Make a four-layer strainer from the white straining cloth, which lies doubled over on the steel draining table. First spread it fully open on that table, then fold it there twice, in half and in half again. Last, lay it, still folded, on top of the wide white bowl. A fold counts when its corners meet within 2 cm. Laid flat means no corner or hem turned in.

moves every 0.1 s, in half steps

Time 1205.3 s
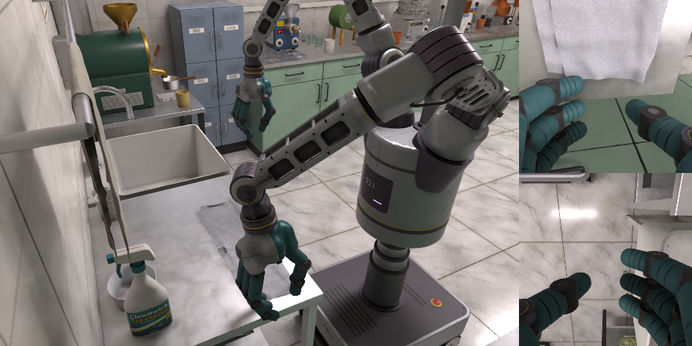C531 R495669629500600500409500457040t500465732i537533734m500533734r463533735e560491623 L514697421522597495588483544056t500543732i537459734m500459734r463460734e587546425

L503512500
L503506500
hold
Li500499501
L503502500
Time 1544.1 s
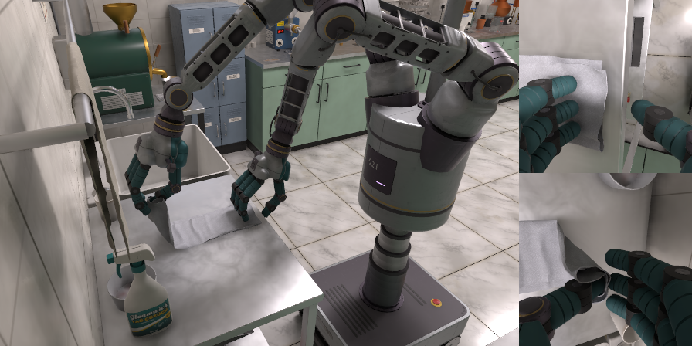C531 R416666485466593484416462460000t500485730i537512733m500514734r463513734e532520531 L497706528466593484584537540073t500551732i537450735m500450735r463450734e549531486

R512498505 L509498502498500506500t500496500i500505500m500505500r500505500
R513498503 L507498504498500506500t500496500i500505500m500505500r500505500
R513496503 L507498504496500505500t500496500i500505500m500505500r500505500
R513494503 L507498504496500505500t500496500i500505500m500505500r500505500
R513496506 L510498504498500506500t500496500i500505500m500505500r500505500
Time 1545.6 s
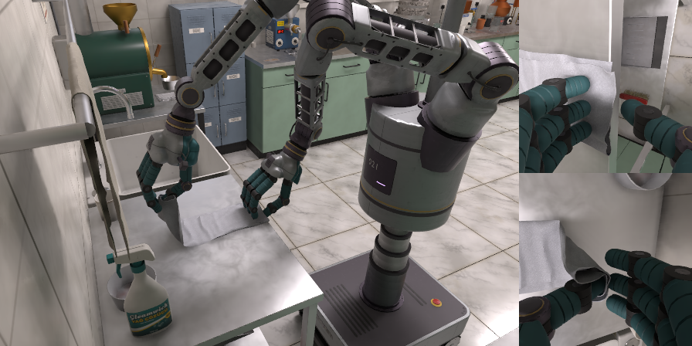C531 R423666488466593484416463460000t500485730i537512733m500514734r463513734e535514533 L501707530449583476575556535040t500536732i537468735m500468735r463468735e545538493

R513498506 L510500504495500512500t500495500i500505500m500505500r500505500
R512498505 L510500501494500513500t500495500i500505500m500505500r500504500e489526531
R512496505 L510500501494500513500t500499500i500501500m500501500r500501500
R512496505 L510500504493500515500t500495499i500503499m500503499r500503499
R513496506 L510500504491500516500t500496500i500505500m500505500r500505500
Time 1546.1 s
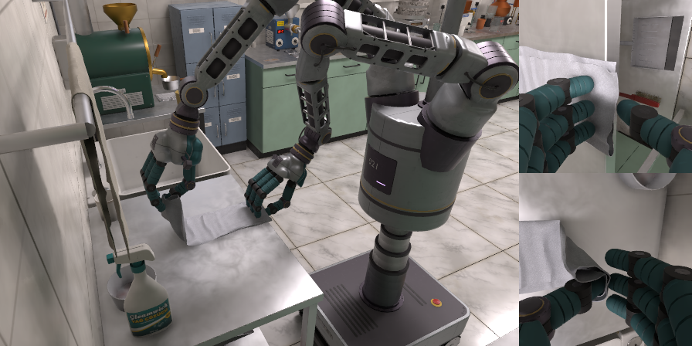C531 R426666490466593484416463460000t500485730i537512733m500514734r463513734e536512534 L503707530440575472568566532030t500531732i537472735m500472735r463472735e543544501

R513496503 L510500504491500516500t500495500
R510496504 L509500505490500518500t500499500i500500501m500501500r500500501
R509496502 L510500504491500519500t500496499i500502499m500502499r500502499e489560528
L510502504491500519500t500501500i500501500m500501500r500501500e489574509
L507500501494500513500t500497499i500503499m500503499r500503499e493556499
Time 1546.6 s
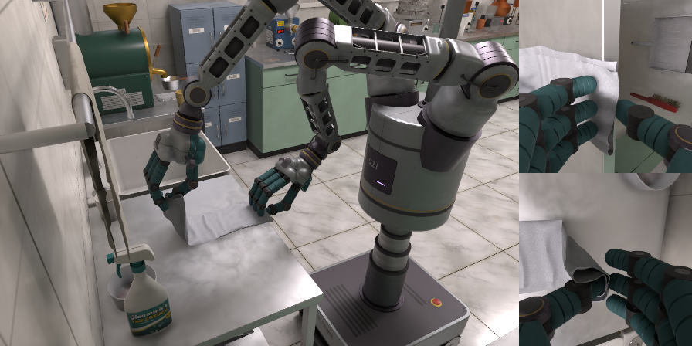C531 R428666491466593484416463460000t500485730i537512733m500514734r463513734e536511534 L504707531430563467557577527021t500526731i537476734m500477734r463476734e541556508

Lt500494498i500504499m500504499r500504499
Lt500492497i500505498m500505498r500505498
Lt500493498i500504499r500504499
Lt500495499
Li500502500m500502500r500502500
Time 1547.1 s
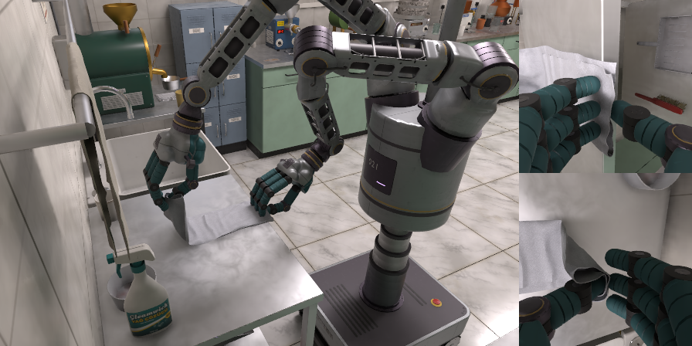C531 R428666491467593484416463460000t500485730i537512733m500514734r463513734e536511534 L504707531428561467555579526009t500518729i537481733m500481733r463481733e540559508

Li500502500m500502500r500502500
R503496497
Lt500501501
Lt500502501i500501500m500501500r500501500
Lt500503502m500500501
R503496500499500502500 Lt500504502i500500501r500500501
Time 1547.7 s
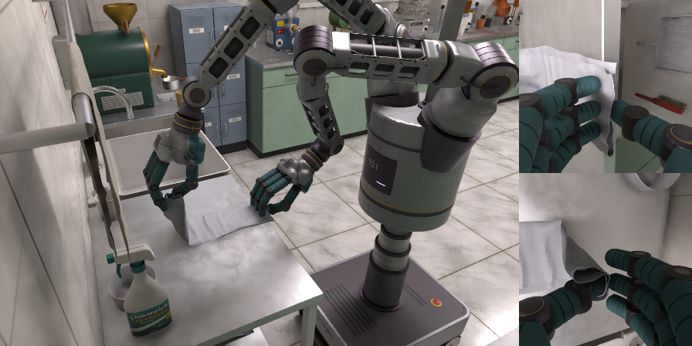C531 R428666490467593484416463460000t500485730i537512733m500514734r463513734e536512534 L504707531428561467555579526009t500518730i537481734m500481733r463481734e540559508

Lm500500501
hold
hold
hold
hold
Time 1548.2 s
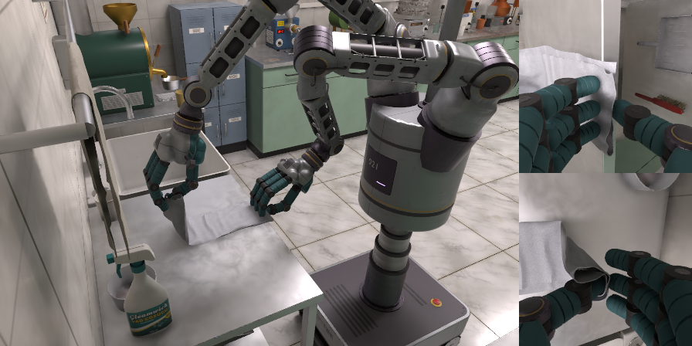C531 R428666490466593484416462461000t500485730i537512733m500514734r463513734e536511534 L505707531428561467555579526012t500521731i537480735m500481734r463480735e540559508

hold
L501496498497500503500t500502501
L501492498498500506500i500499500m500499500r500499500
L500490497t500506501i500494500m500494500r500494500
R506496500 L500492497501500498500t500503500i500497500m500497500r500497500
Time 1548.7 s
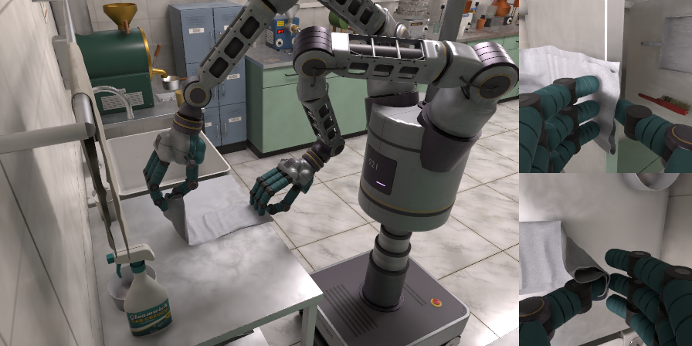C531 R428666490466593484416462461000t500485730i537512733m500514734r463513734e536511534 L504706531427559466553581525018t500524732i537478735m500478734r463478735e540560510

R507496501 L495492496504500490500t500507500i500493500m500493500r500493500
R507496501 L495492496506500484500t500502500i500498500m500498500r500498500
L494492495509500481500t500506500i500494500m500494500r500494500
R506496500 L494496495511500481500t500502500i500498500m500498500r500498500
R506496500 L494498495511500481500t500503500i500498500m500497500r500498500
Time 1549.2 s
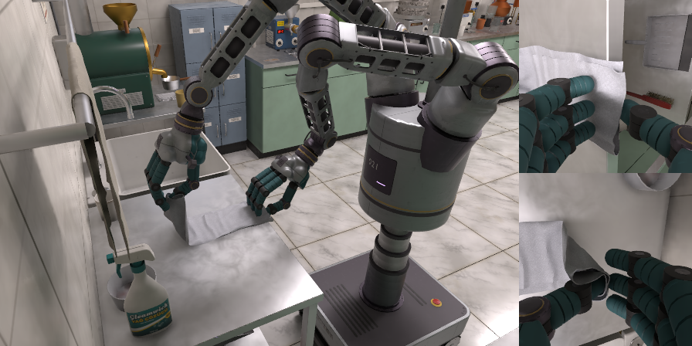C531 R429666491466593484416462461000t500485730i537512733m500514734r463513734e537511534 L503706530436571470564571530029t500530732i537472735m500472734r463472735e542551500

R507496501 L494500498510500482500t500501500m500500501
L498498496507500485500m500501500
R506496502 L501498498506500490500m500501500
L501496498505500494500t500499500
R507496501 L503498500501500498500
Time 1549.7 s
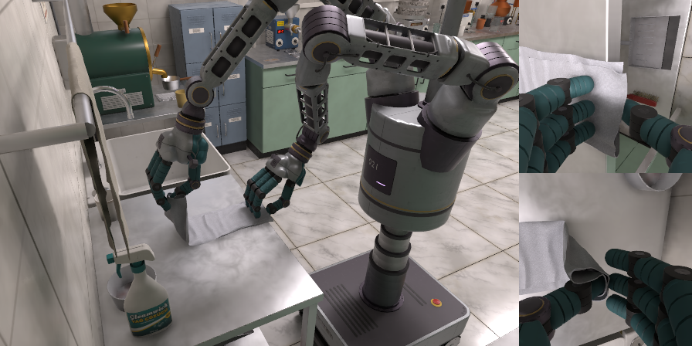C531 R429666491466593484416462461000t500485730i537512733m500514734r463513734e537510535 L502707530444578474571562533030t500530732i537472735m500472735r463472735e544545493

L504498501497500503500t500496498i500502499m500503499r500502499
R506496502 L507500504495500509500t500492498i500504499m500505499r500504499
L509500502495500512500t500490497i500506499m500506499r500505499
R504494501 L510500504494500513500m500505499r500504499
L509500502493500515500t500494498i500504499m500505499r500504499
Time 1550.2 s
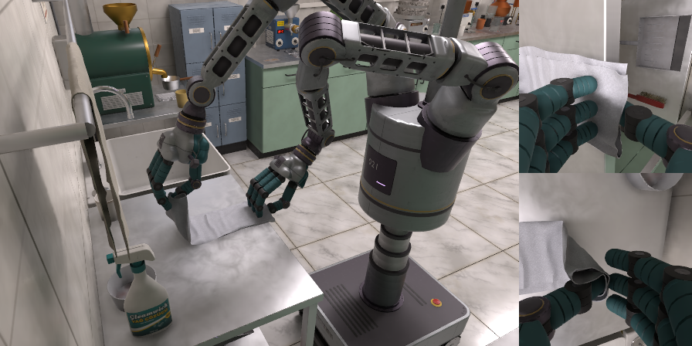C531 R430666491466593484416462461000t500485730i537512733m500514734r463513734e537509535 L503707531437572471565569531016t500521729i537477734m500477734r463477733e542549497

R504496498 L510502504491500516500t500496499i500504499m500504499r500504499
L509502502491500516500m500504499
L509502502493500515500t500498500
L506500502495500512500t500498500i500503500m500503499r500502500
L504498501r500502500
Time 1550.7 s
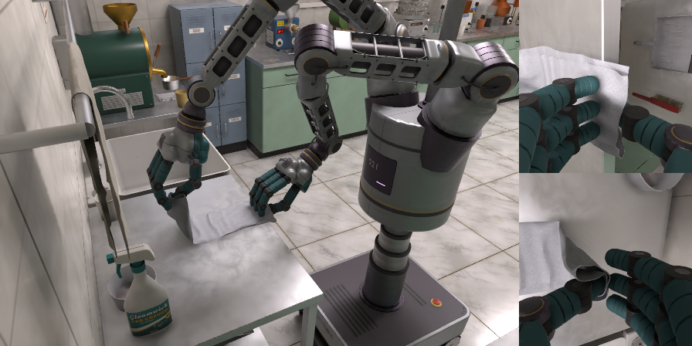C531 R430666491466593484416462461000t500485730i537512733m500514734r463513734e537509535 L504707531429563467557578527009t500517729i537480733m500480733r463480733e540558506

Lm500503500r500502500
Lt500499500i500502500r500502500
Lt500500501
Lt500501501
Lt500503502i500501500m500501500r500500501
R503496500
hold
L503496500499500502500t500499500i500502500m500502500r500502500
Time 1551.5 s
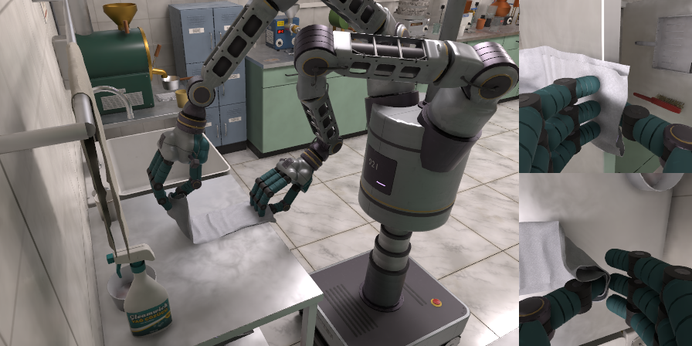C531 R430666491466593484416462461000t500485730i537512733m500514734r463513734e537509535 L504707531429562467556578526010t500519730i537480734m500481734r463480734e540558507

L506494500498500506500
L506492500
L504490501499500502500i500502500m500502500r500502500
L504488501500500497500t500499500
L504488501501500496500m500502500
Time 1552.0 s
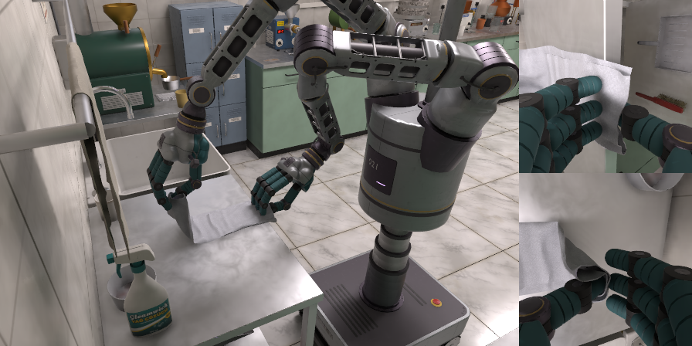C531 R430666491466593484416462461000t500485730i537512733m500514734r463513734e537509535 L505706532428561466556579526006t500518730i537483734m500483734r463483734e540558508

L503486500503500497500t500498500i500501500
L503488500503500497500i500501500r500501500
Lm500501500
Lt500499500i500502500m500501500r500502500
Lt500499500
Lm500501500
Lt500498500m500502500
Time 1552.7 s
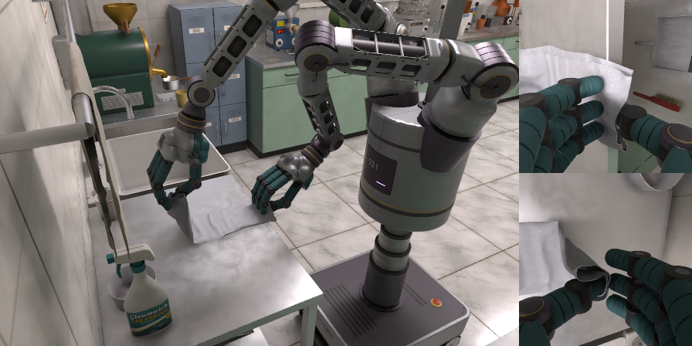C531 R430666491466593484416462461000t500485730i537512733m500514734r463513734e537509535 L505704532429563467557578527002t500515730i537485734m500485734r463485734e541556506

Li500501500r500501500
hold
Li500502500r500502500
Lt500498500m500502500
hold
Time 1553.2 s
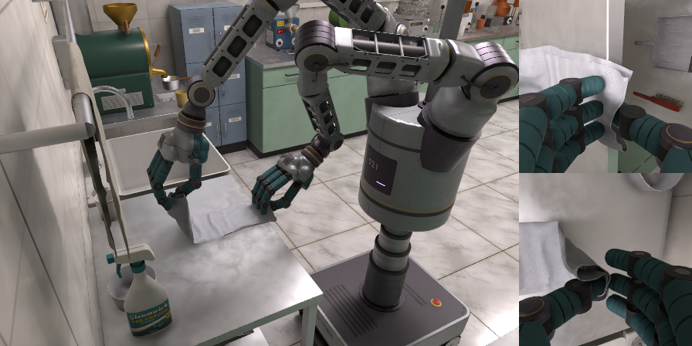C531 R430666491466593484416462461000t500485730i537512733m500514734r463513734e537509535 L505704532429563467557578527000t500514731i537487734m500486734r463487734e541556506

Lm500503499
Lt500497499i500501500r500501500
hold
hold
Li500501500m500504499r500501500
L501492498501500498500
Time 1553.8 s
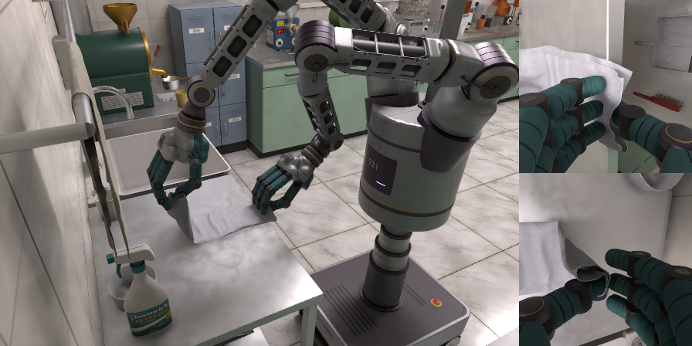C531 R430666491466593484416462461000t500485730i537512733m500514734r463513734e537509535 L505704532429563467557578527000t500514731i537488734m500486735r463488734e541556506

R507494501503500497500 L503482500504500493500
R509490502502500494500 L506468500506500487500t500497499e512444468
R509488502504500493500 L506462500507500482500
R509490505505500491500 L503460497509500484500
R509494502505500491500 L503460497509498484500
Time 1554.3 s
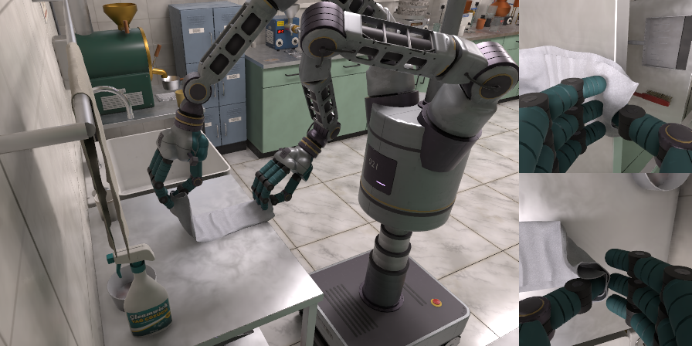C531 R432665492471595486414468460000t500485730i537512733m500514734r463513734e537510534 L506698532436571471565570530000t500514731i537489734m500486735r463488734e544543498

R507494501505500491500 L503458497509498484500
R507492504505500488500 L500458497507500482500
R506490502505500488500 L501458496507500482500
R503490503506500490500 L501456496509500484500
R504492501508502488500 L501452496509500484500
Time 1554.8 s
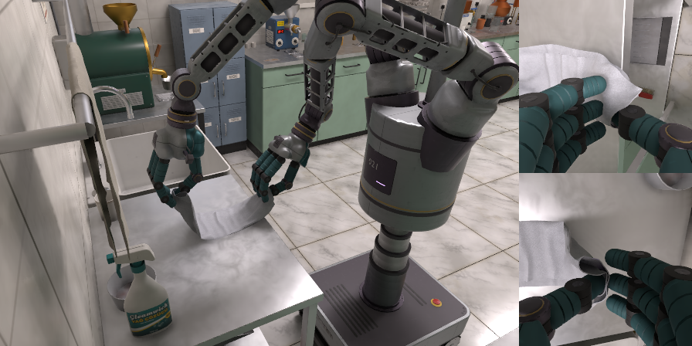C531 R433664493481598491412479458000t500485730i537512733m500514734r463513734e536513532 L506688531448582475574558535000t500514731i537489734m500486735r463488734e551526487

R503494503506504487500 L502448491507504485500
R503494503505506488500 L504444490506506487500r500501500
R500494506503506487500 L506440481506508487500
R502492504505508485500 L507434474506508487500i500501500
R500492503506510484500 L506434466503508487500
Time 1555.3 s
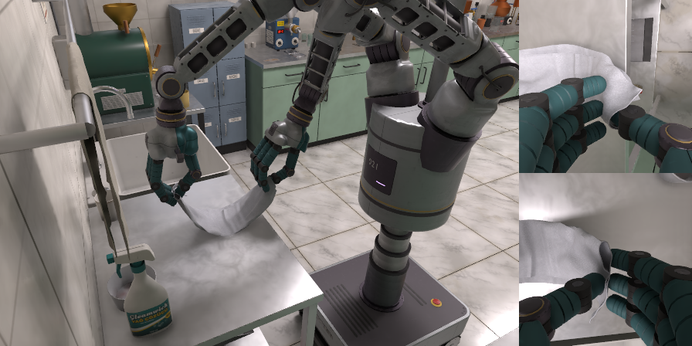C531 R434663494493600497408492462000t500485730i537512733m500514734r463513734e532521531 L507673528457589483582546533000t500514731i537489734m500486735r463489734e563509475

R500494500506510484500 L508440460503508487500
R499496504507510482500 L510452458505508485500t500496499
R500496506506510484500 L510462455505510485500
R503496505503516487500 L510476455504514490500
R506496505499522492500 L511488451502518494500m500505499
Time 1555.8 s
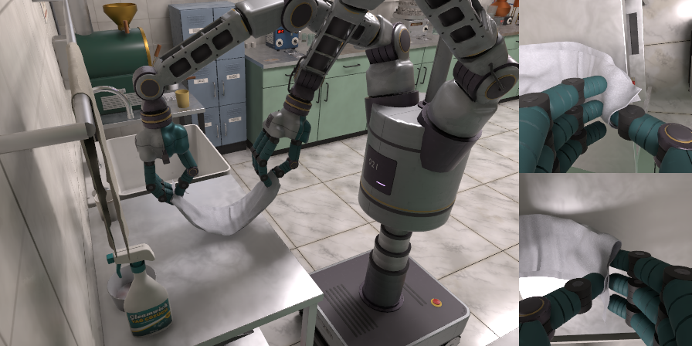C531 R434662495508600503404508473000t500485730i537512733m500514734r463513734e525534531 L509662518466593490590536525000t500514731i537490734m500486735r463489734e578497463

R509494508500524494500 L514494444501522496500
R512492510500526497500 L515494437500526497500
R516492512500530497500 L516494429500530497500
R519494511498532496500 L517496425500530497500t500496498
R519494514498532496500 L514496422500530497500
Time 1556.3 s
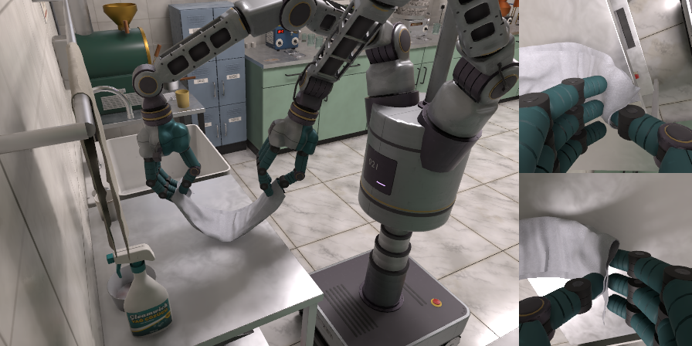C531 R437662497512599500401512498000t500485730i537512733m500514734r463513734e525532533 L512662501467594499594533502000t500514731i537490734m500486735r463489734e591493451

R519494514498530496500 L513496421498532499500
R522494514501530496500e503498497 L512494423498532499500i500501500r500501500
R524494513501530496500e502500494 L513496424498530499500
R524496513501530496500e503498497 L510496427500528497500
R521496516501528496500e502496501 L508498430500528497500
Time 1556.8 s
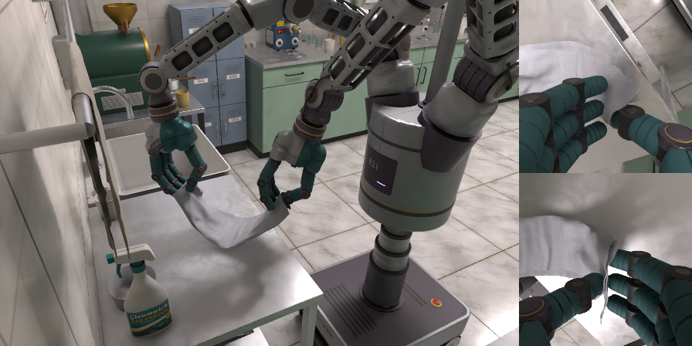C531 R442661500515599495405515526000t500485730i537512733m500514734r463513734e527527533 L515661481470595508592531475000t500514731i537490734m500486735r463490734e604493438

R524496513498528496500e503492503 L506498431498528499500
R526494512498528496500 L505498433500530500500
R532496512500530497500 L502498433500530500500
R533494508500530497500 L501498432500530500500
R537496500500530497500 L498500432500530500500
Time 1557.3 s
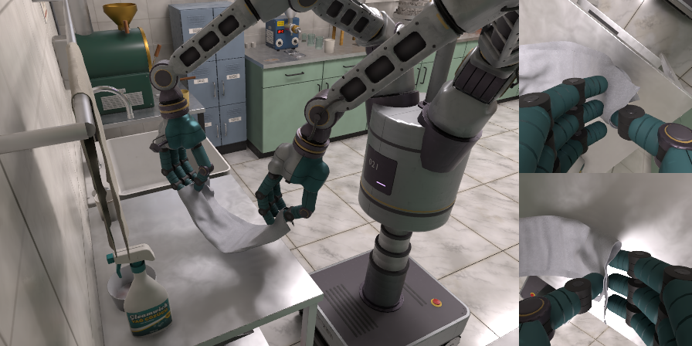C531 R449661502515598490416518551000t500485730i537512733m500514734r463513734e531520533 L515661463474595516581531451000t500514731i537491734m500486735r463490734e617503420

R538498499500528497500 L498500432500530500500
R542496494500528500500 L495500432499530502500e527568444
R546496492500528500500 L494500434499530502500e523568449
R552496489500530497500 L491500434499528502500
R553496488500530497500 L488500434499528502500
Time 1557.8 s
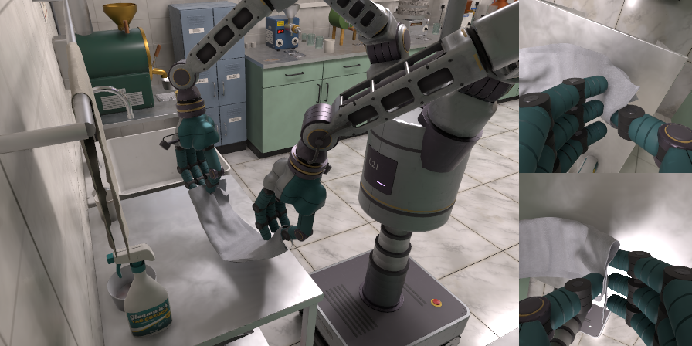C531 R460662500512598485433519572000t500485730i537512733m500514734r463513734e539511531 L514661444479595523565531430000t500514731i537491734m500486735r463490734e626519406

R554498486500528497500 L487500436499528502500
R556498485500528497500 L487500436499528502500
R558498482500528497500 L484500436497528500500
R560498480500526497500e541486474 L483502437497528500500
R543498487500518497500 L487500457497520500500
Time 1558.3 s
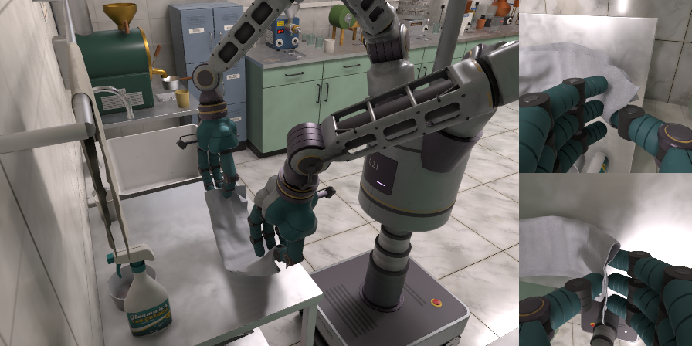C531 R475662494509598481455521587000t500485730i537512733m500514734r463513734e550503527 L510662427486595529543532416000t500514731i537491734m500486735r463490734e625533400

R518496497501508498500 L496500480
hold
R499496504
hold
hold
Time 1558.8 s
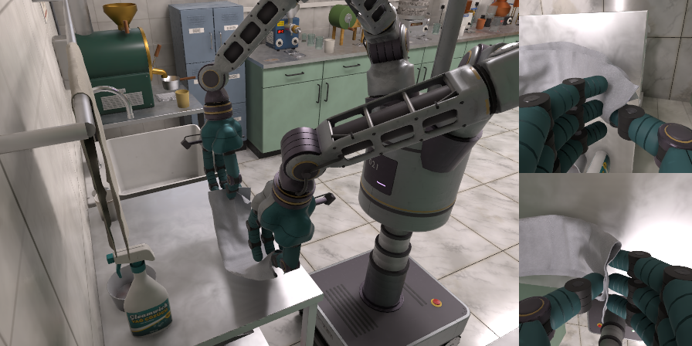C531 R477662494509598481458521588000t500485730i537512733m500514734r463513734e552502526 L509662424487595528540531414000t500514731i537491734m500486735r463490734e625534400

hold
R502498504 L499496504
hold
L500496506
hold
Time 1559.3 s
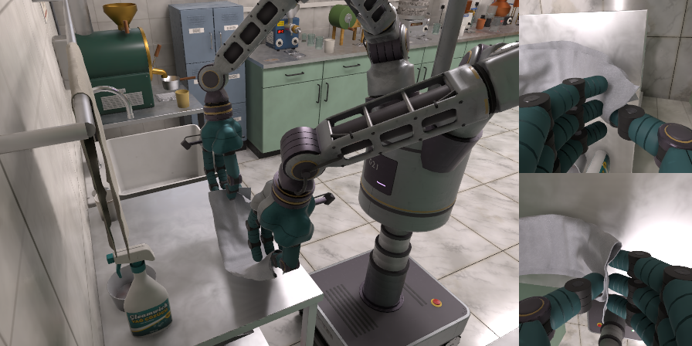C531 R477662494509598481458521588000t500485730i537512733m500514734r463513734e552502526 L509662424487595528541531414000t500514731i537491734m500486735r463490734e624534400

hold
hold
hold
hold
hold
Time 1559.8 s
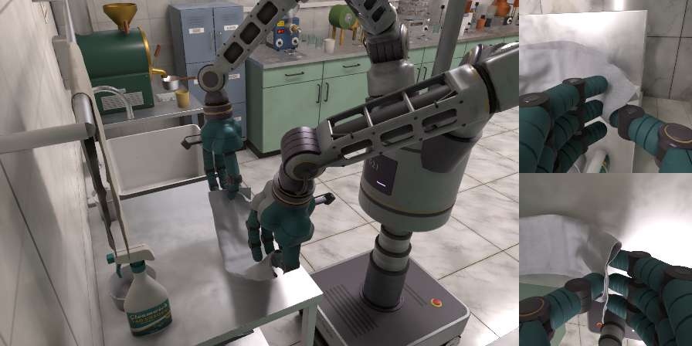C531 R477662494509598481458521588000t500485730i537512733m500514734r463513734e552502526 L509662424487595528541531414000t500514731i537491734m500486735r463490734e624534400

hold
hold
hold
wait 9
R502504504497500500500 L503506500502500501500
R500514506496500499500 L504514498
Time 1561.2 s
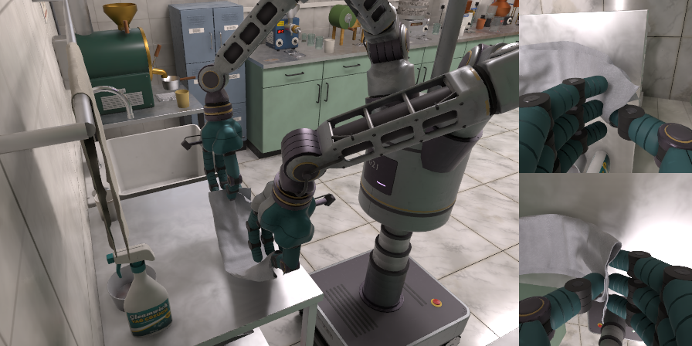C531 R477663494509598481458522588000t500485730i537512733m500514734r463513734e551502526 L509663424486595529540532414000t500514731i537491734m500486735r463490734e624535399

R499520507494502498500 L504520498504500501500
R498520509493502496500 L503516497
R498520509491500498500 L503516497502500501500e498532490
R496520510490500496500 L503514500502500501500
R498522511490500496500 L504512501
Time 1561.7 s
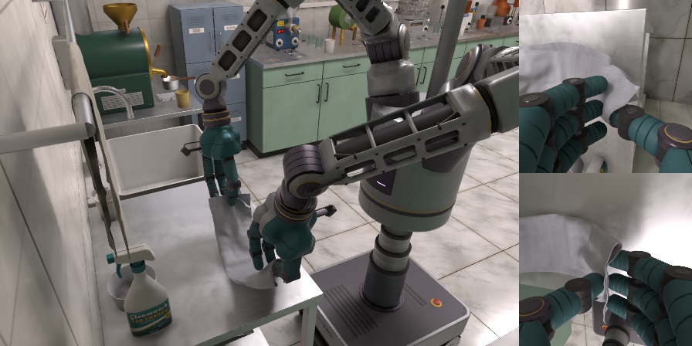C531 R476670495512596474459528587000t500485730i537512733m500514734r463513734e544505531 L510669423486594531540534415000t500514731i537491734m500486735r463490734e625541397

R497526513490500496500 L503510500
R497528516488500495500 L503510500
R493528520487500494500 L503510500
R492530525485500493500 L503508500
R489534528482502493500 L503508500
